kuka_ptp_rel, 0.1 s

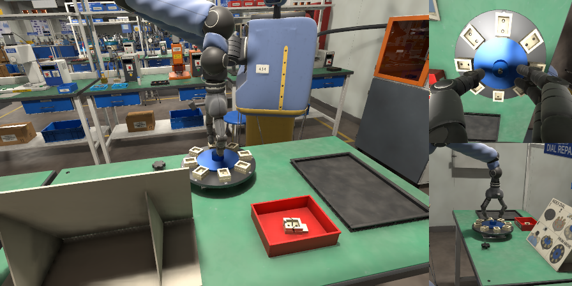R joints 122 33 -118 113 -71 20 -39, 708 -155 128, 0 0 -100, -91 -42 0, 63, tips 0 -44 176, 15 42 178, -15 42 178. Torso joints 553. Camera 1352 16 473, -86 -24 -46, -25 97 -4

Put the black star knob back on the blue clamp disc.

GRIP(63.7)
